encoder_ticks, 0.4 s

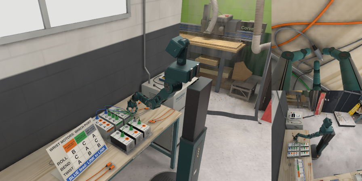R joints 19 33 55 25 -56 138, 596 -139 24, 0 0 -100, -97 -25 0, 39, tips 0 -28 153, 24 14 153, -24 14 153. Torso joints 752. Base. Camera -559 1183 1252, 56 -67 -48, -78 -63 -2
2267,2420,2678,2336,1413,3621,39,0,-28,153,24,14,153,-24,14,153,752,0,0,2048

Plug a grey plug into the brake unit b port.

2267,2422,2660,2341,1428,3613,39,0,-27,153,24,14,153,-24,14,152,752,0,0,2048
